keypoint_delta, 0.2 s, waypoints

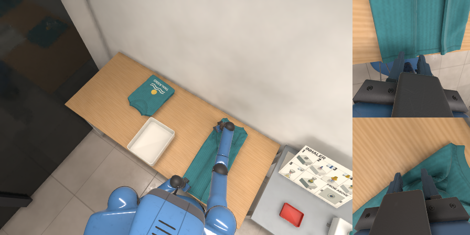R 322 1536 622, -18 91 36, 90 0 43, 42. L 70 1505 168, 34 94 -1, 67 -25 -70, 30. Base. Camera 2388, 0 91 42, 100 0 0

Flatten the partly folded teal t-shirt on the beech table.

R500481495504501506507501500 L500500500 B500500500
